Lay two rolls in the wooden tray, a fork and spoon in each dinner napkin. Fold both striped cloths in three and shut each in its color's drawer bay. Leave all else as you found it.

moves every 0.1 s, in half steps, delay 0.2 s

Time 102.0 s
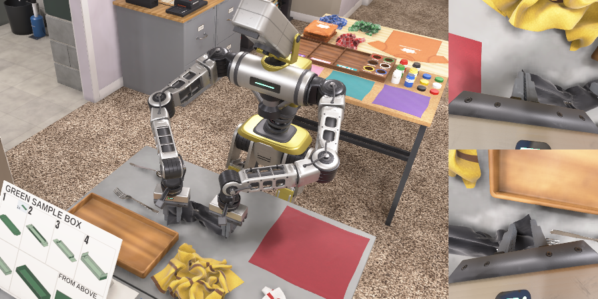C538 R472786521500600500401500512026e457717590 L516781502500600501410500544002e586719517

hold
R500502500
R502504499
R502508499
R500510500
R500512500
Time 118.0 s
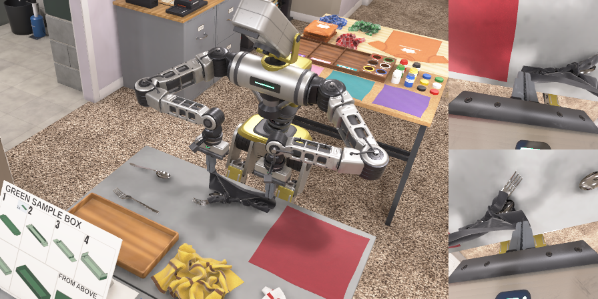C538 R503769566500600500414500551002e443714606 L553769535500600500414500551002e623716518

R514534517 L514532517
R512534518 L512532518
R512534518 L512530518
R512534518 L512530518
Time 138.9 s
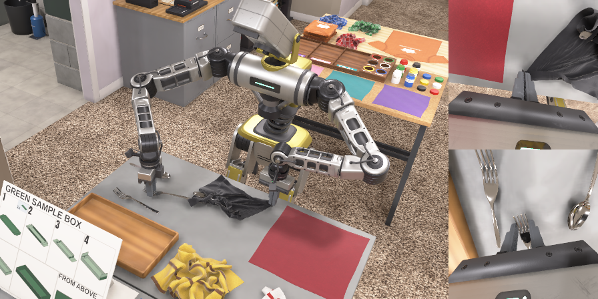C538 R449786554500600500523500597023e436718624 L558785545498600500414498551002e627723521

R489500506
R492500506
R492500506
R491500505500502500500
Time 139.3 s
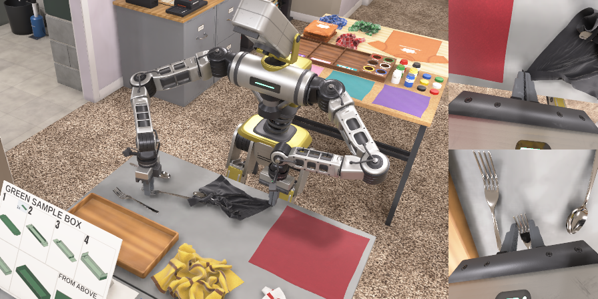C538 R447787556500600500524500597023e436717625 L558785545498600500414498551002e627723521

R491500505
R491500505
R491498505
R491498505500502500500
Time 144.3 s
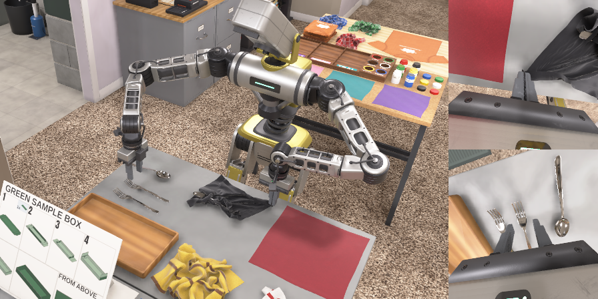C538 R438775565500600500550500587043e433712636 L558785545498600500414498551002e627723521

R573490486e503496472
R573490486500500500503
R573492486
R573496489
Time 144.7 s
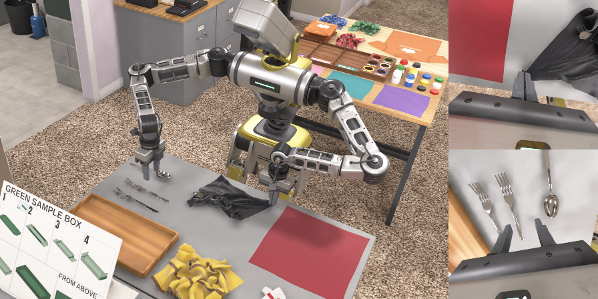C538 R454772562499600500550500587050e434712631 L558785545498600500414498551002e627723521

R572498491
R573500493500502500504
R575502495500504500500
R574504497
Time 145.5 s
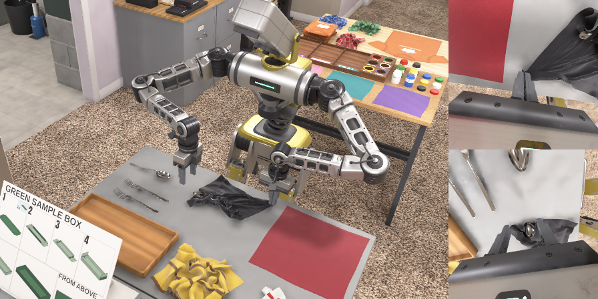C538 R486773559500600500554500584054e440717614 L558785545498600500414498551002e627723521

R521504501
hold
R500500500500500500497
hold
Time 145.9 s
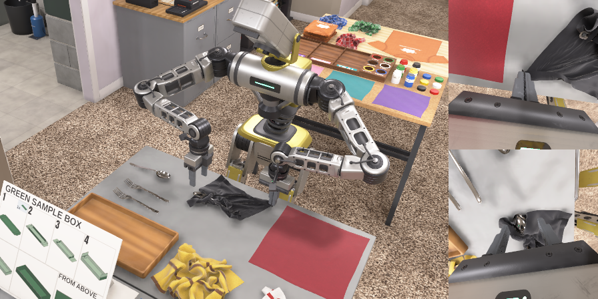C538 R491774559500600501554499584059e442719611 L558785545498600500414498551002e627723521

hold
hold
R501504494500500500496
R501508489500498500490
R503514485500496500500
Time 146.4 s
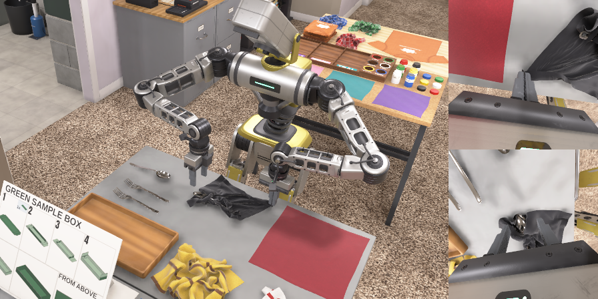C538 R492774559500600501554499584052e442719611 L558785545498600500414498551002e627723521

R505518481500496500496
R505522481
R503524485498498501500
R504528492
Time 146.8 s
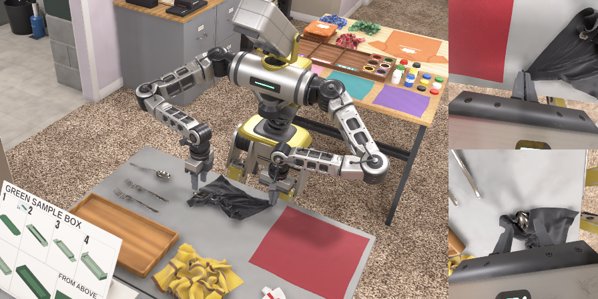C538 R492778555500600501553499585042e444720608 L558785545498600500414498551002e627723521

R503528498
R500522500
R498516501
R500510500
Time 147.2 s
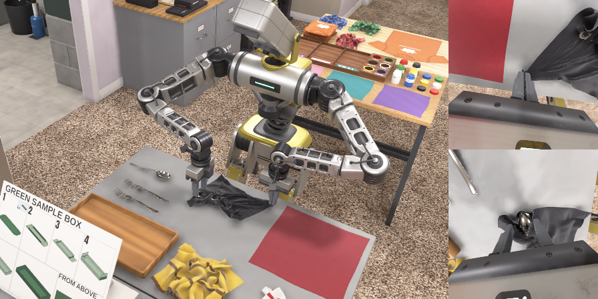C538 R493784554499600500552500586042e445723607 L558785545498600500414498551002e627723521

hold
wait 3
R500502500
R500506500
R500508500
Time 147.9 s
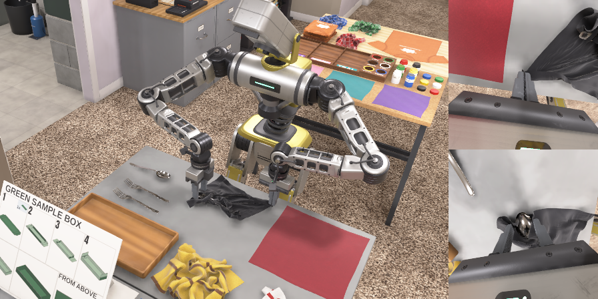C538 R493785554499600500552500586042e445723608 L558785545498600500414498551002e627723521

R500508500
R500508500
R500506500
R501506502
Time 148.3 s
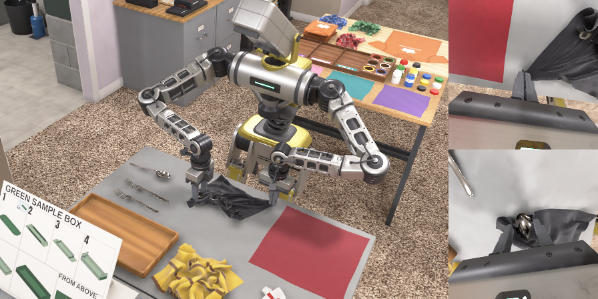C538 R493787554499600500552500585042e446724608 L558785545498600500414498551002e627723521

R501506502
R500508500
R500508500
R500508500
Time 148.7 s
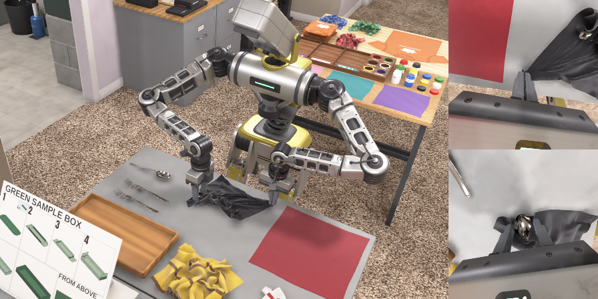C538 R493788554499600500552500585042e446725608 L558785545498600500414498551002e627723521

hold
hold
hold
R500500500500498500460
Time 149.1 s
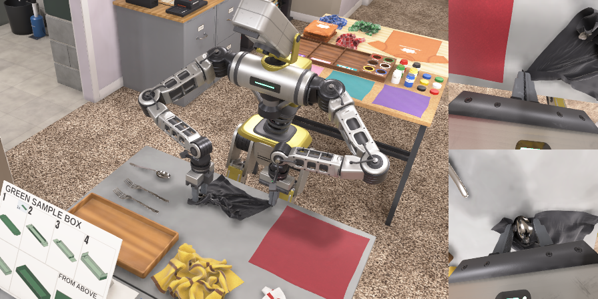C538 R493789554499600500552500585042e446725608 L558785545498600500414498551002e627723521

R500500500500498500490
R500502500500500500490
R500504500502502499493
R500500500500500500490
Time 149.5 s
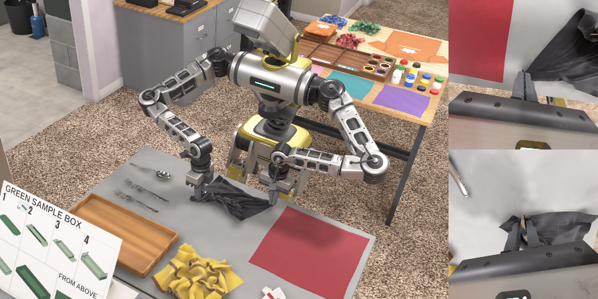C538 R493789554499600500551500586029e446725608 L558785545498600500414498551002e627723521

R500500500500500500493
R500500500500500500493
R500500500500500500493
hold
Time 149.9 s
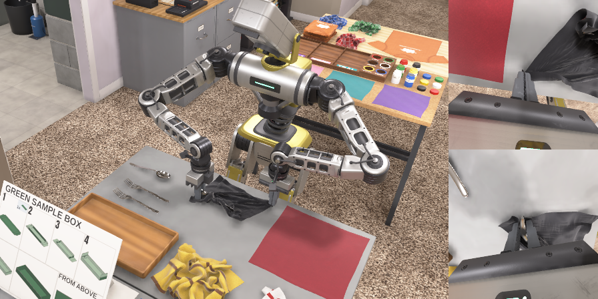C538 R493789554500600501552500586014e446725608 L558785545498600500414498551002e627723521

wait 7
R498500501
R496500501
R494498502
R492496503
R494496505
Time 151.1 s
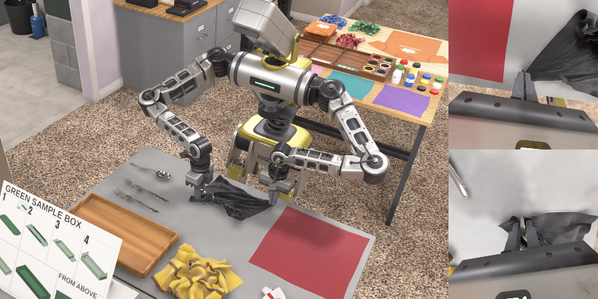C538 R492789554500600501551500586013e446725608 L558785545498600500414498551002e627723521

R494496505
R492498503
R492498503
R494496505
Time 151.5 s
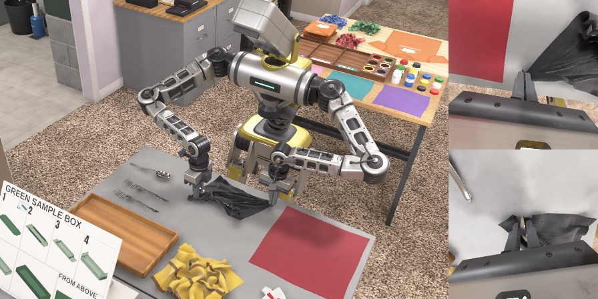C538 R491788555500600501551500586013e445724610 L558785545498600500414498551002e627723521

R495496504
R495496504
R492496503
R492496503
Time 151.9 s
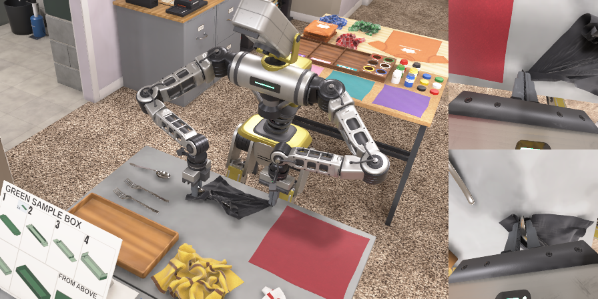C538 R490788556500600501552500586013e444724611 L558785545498600500414498551002e627723521

R495498504
R497498502
hold
R497498500
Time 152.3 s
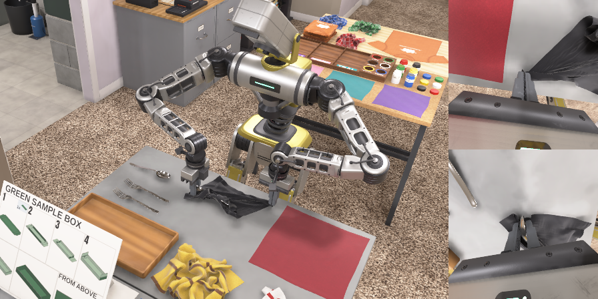C538 R489787557500600501551500586013e443723612 L558785545498600500414498551002e627723521

hold
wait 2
R500502500
R498502501
R497504502
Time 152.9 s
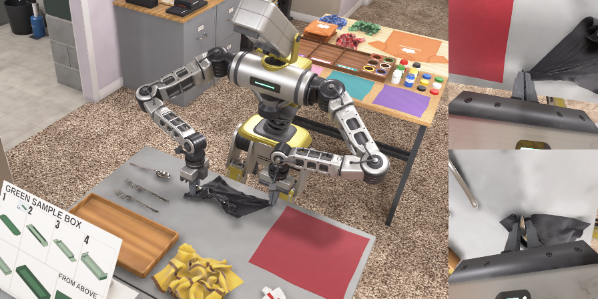C538 R488787557500600501552500586013e443723612 L558785545498600500414498551002e627723521

R497506502
R497508502
R494508502
R494506502
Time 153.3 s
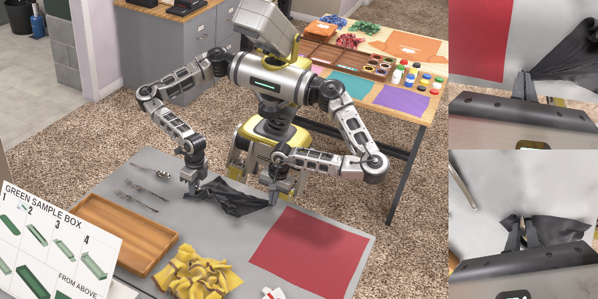C538 R488788557500600501551500586013e443724613 L558785545498600500414498551002e627723521

R497504502
hold
hold
hold
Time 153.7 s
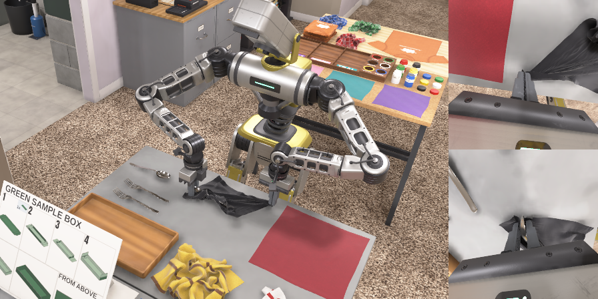C538 R487789557500600501551500586013e443724613 L558785545498600500414498551002e627723521

R500502500500500500514
R500502500500500500507
hold
R500500500500500500497
R500500500500500500490
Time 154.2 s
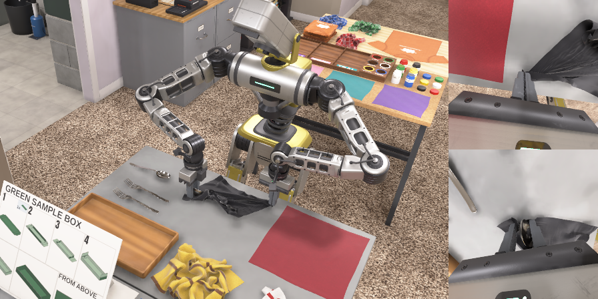C538 R487789558500600501552500586020e443724613 L558785545498600500414498551002e627723521

hold
R500500500500500500506
hold
hold
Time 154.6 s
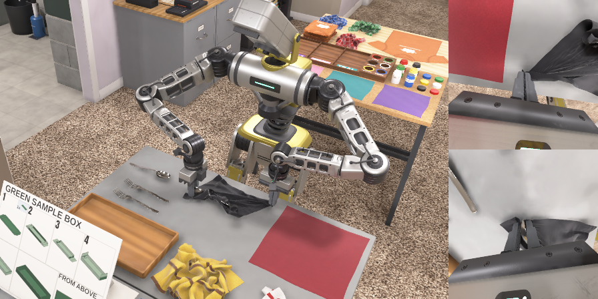C538 R487789558500600501552499586014e443724613 L558785545498600500414498551002e627723521

hold
hold
hold
R500498500
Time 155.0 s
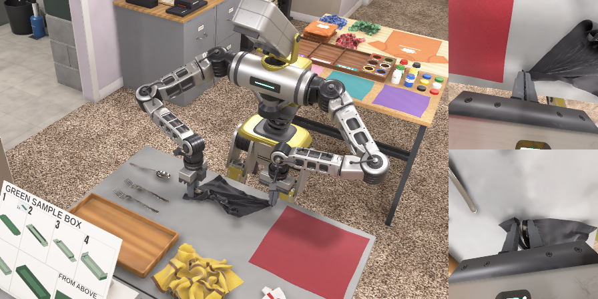C538 R487789558500600501552499586020e443724613 L558785545498600500414498551002e627723521

R500494500
R500490500
R500488500
R500488500
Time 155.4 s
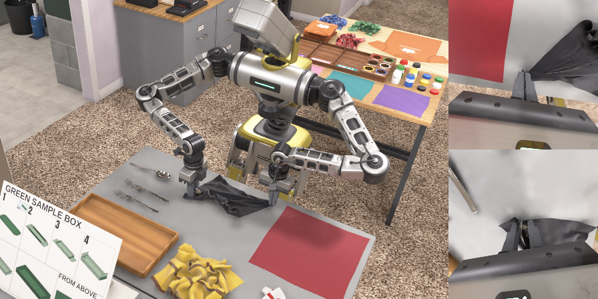C538 R487788558500600501551499586020e442724613 L558785545498600500414498551002e627723521

R500488500
R502490499
R502492499
hold
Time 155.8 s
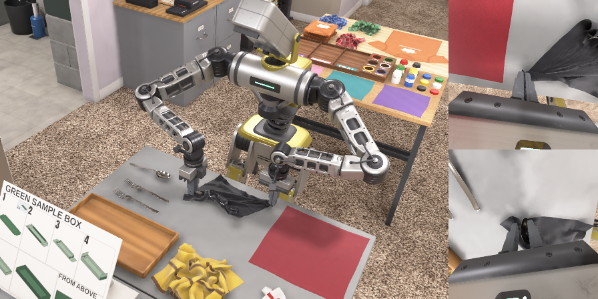C538 R487786558500600501552499586020e442723613 L558785545498600500414498551002e627723521

hold
hold
hold
R500500500500500500480
hold
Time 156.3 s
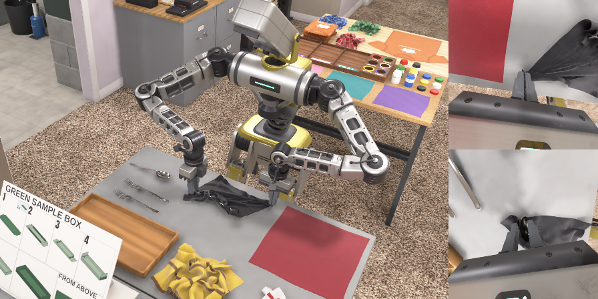C538 R487785557500600501552499586020e442722613 L558785545498600500414498551002e627723521

hold
hold
hold
hold
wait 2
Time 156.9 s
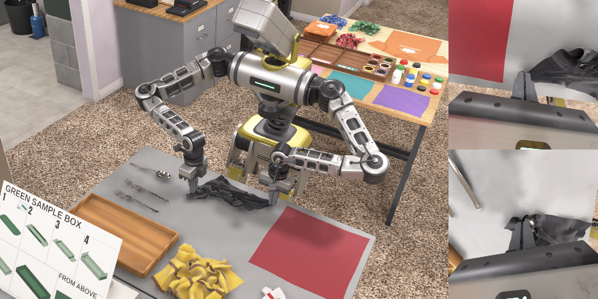C538 R487785557500600501552499586002e442722613 L558785545498600500414498551002e627723521

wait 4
R498500501
R496498501
R494496502
R492492503
R494494505
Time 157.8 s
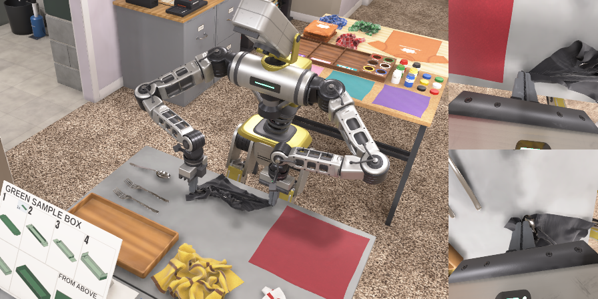C538 R486785558500600501551499586002e442722614 L558785545498600500414498551002e627723521

R494496505
R492496503
R491498505
R492500506
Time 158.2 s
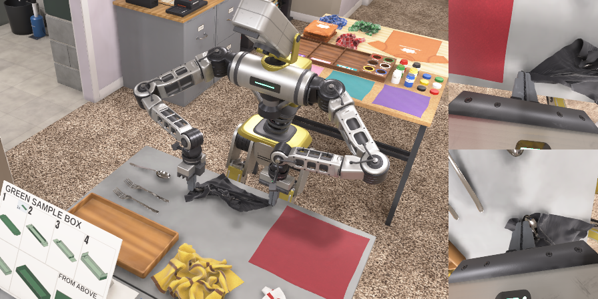C538 R485783559500600501552500586002e441721615 L558785545498600500414498551002e627723521

R492500506
R491500505
R492500503
R494500505
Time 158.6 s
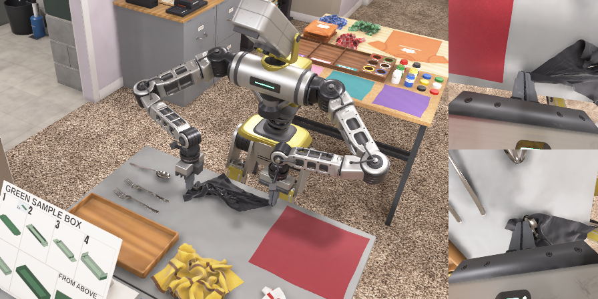C538 R483783560500600501552499586002e440721617 L558785545498600500414498551002e627723521

R492500506
R491500505
R491500505
R491500505
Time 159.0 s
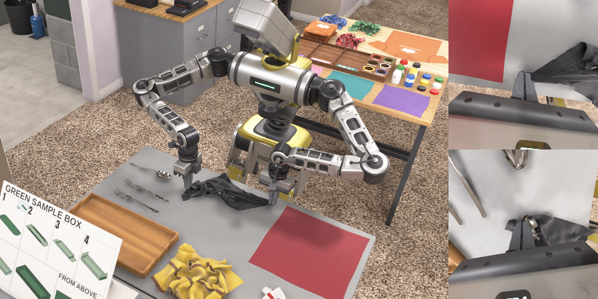C538 R482783561500600501552499586002e439721619 L558785545498600500414498551002e627723521

R491500505
R491500505
R491500505
R491500505
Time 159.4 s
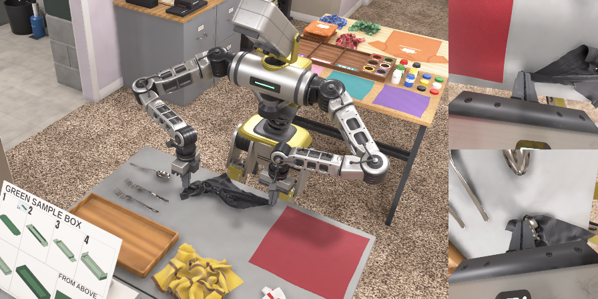C538 R480783562500600501552499586002e438720620 L558785545498600500414498551002e627723521

R491500505
R491498505
R489498506
R489498506
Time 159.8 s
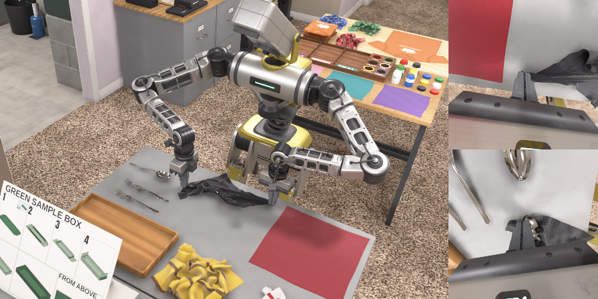C538 R478783563501600500552499586002e438720622 L557785545498600500414498551002e627723521

R489500506
R491500505
R492500503
hold
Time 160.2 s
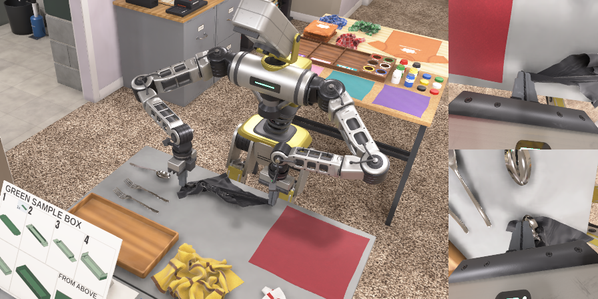C538 R477783564501600500552499586002e437720624 L557785545497600500414498551002e627723521

hold
hold
hold
hold
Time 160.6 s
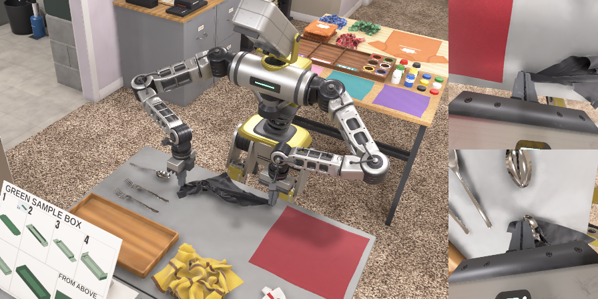C538 R476783564500600500552499586002e437719624 L558785545498600500414498551002e627723521

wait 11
R496498501
R493496501
R491494502
R491494502
R491494502
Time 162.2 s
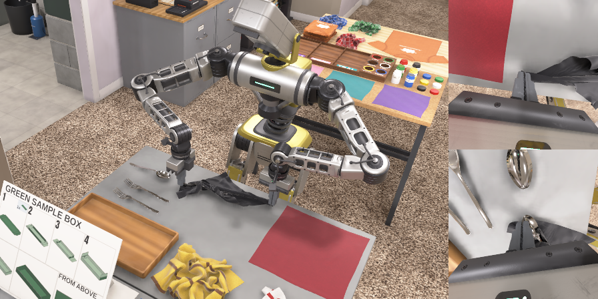C538 R475783564500600500552499586002e437719625 L558785545498600500414498551002e627723521

R490494503
R490494503
R490494503
R490494503
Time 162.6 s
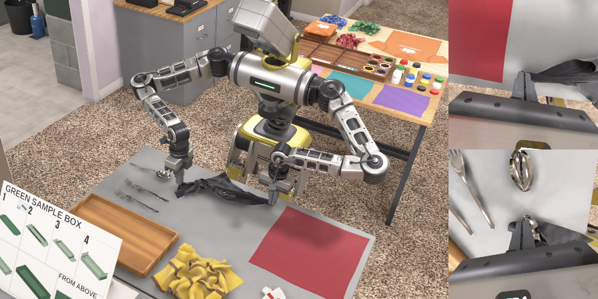C538 R474782565501600500552499586002e436718626 L557785545498600500414498551002e627723521

R488494501
R488496501
R491496502
R491496502
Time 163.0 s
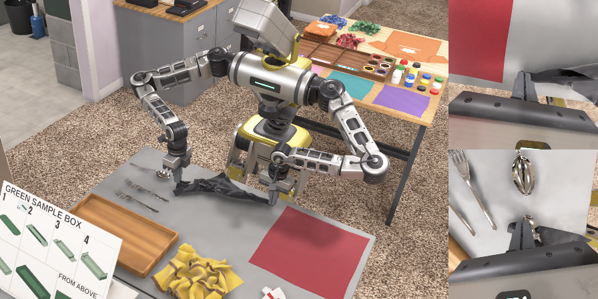C538 R472781565500600501552499586002e436717627 L558785545498600500414498551002e627723521

R491496502
R491498502
R491498502
R490498503
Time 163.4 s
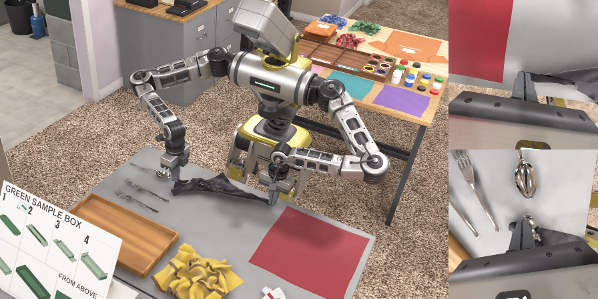C538 R470780565500600501551499586002e435717628 L558785545498600500414498551002e627723521

R490498503
R490498503
R488498501
R487498503
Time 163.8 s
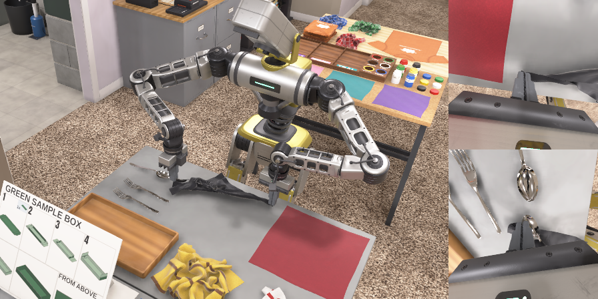C538 R469780566501600500551499586002e435716629 L557785545498600500414498551002e627723521

R488498504
R488498504
R487498503
R487498503
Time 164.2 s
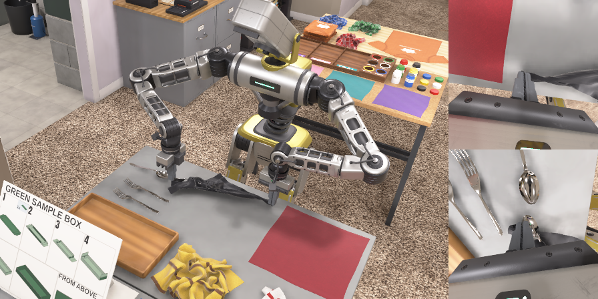C538 R467779566501600500551499586002e434716631 L557785545497600500414498551002e627723521

R487498503
R487498503
R487498503
R484498502
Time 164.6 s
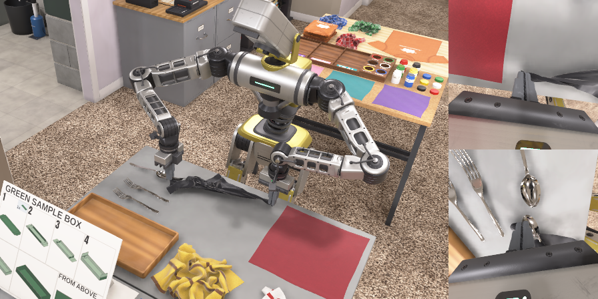C538 R465779567501600500551499586002e434716632 L557785545497600500414497551002e627723521

R484498502
R485498504
R485498504
R487498503
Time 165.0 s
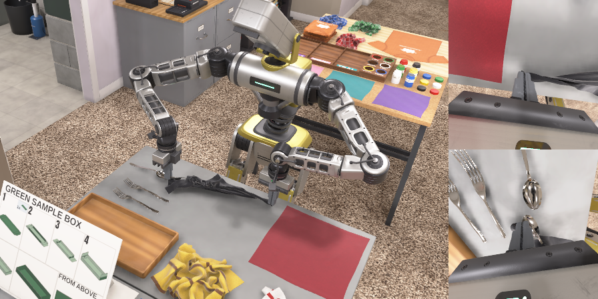C538 R463779567501600500551499586002e434715633 L557785545497600500414497551002e627723521

R486498501
R487498503
R487498503
R487498503
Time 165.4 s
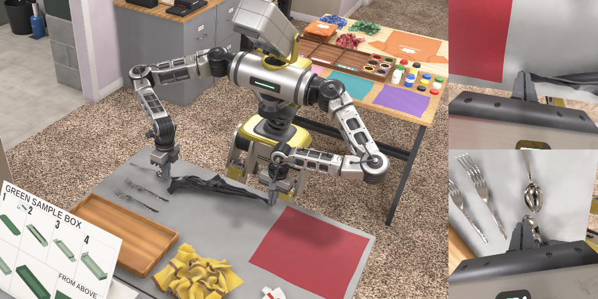C538 R461778568501600501551499586002e434715634 L557785545497600500414498551002e627723521

R487498503
R487498503
R487498503
R485500504
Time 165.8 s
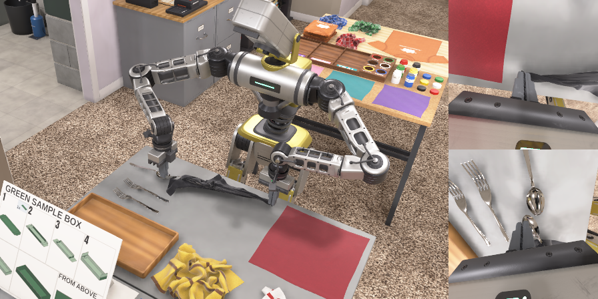C538 R459778568501600501551499586002e433714635 L557785545497600500414497551002e627723521

R484500502
R486498501
R487498503
R487498503
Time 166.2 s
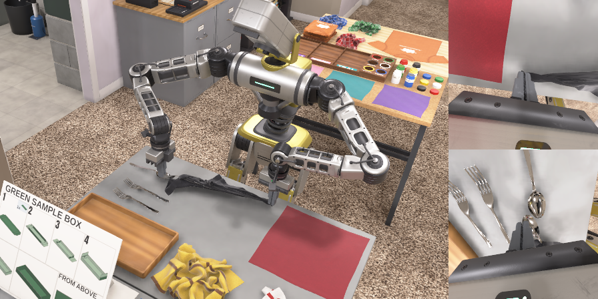C538 R458778569501600500551499586002e433714636 L557785545497600500414497551002e627723521

hold
hold
hold
hold
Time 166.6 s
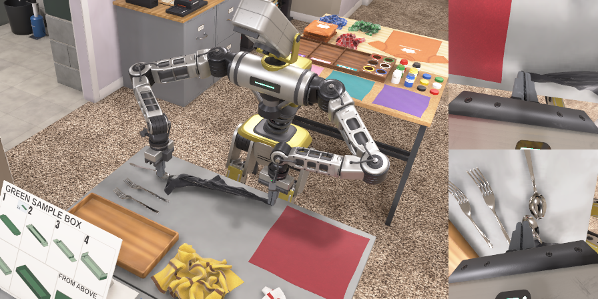C538 R457778569501600500551499586002e433714637 L557785545497600501414497551002e627723521

hold
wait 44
R491500502
R488500501
R487500503
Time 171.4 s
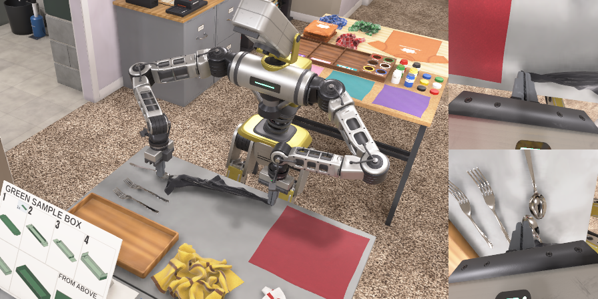C538 R457778569501600500551499586002e433714637 L557785545497600501414497551002e627723521

R485500504
R484500505
R482500504
R482498504
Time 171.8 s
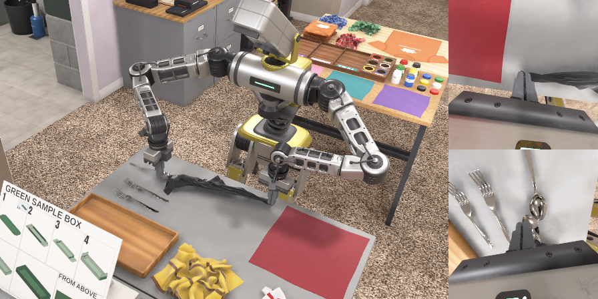C538 R456778569502600500551499586002e433714638 L557785545496600501414496551002e627723521

R487498503
R487498503
R487500503
R485500504
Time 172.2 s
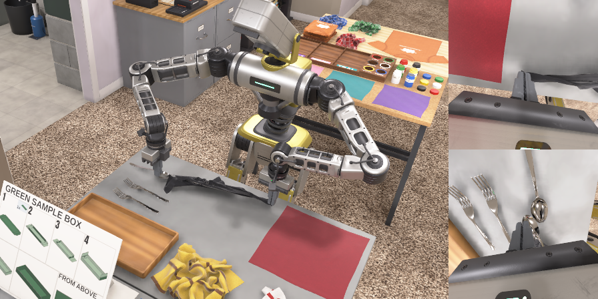C538 R454778570501600500551499586002e433713638 L557785545497600501414497551002e627723521

R485500504
R485498504
R485498504
R485500504
